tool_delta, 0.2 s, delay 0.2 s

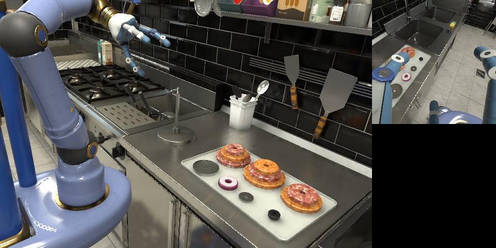R -89 160 853, 79 46 -40, -58 38 -72, 122, tips 0 -54 154, 66 38 147, -66 38 147. Base. Camera 673, 2 41 91, 100 -6 0

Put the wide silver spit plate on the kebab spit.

R500500500500500500466t500554487i500500500m500500500 B500500500
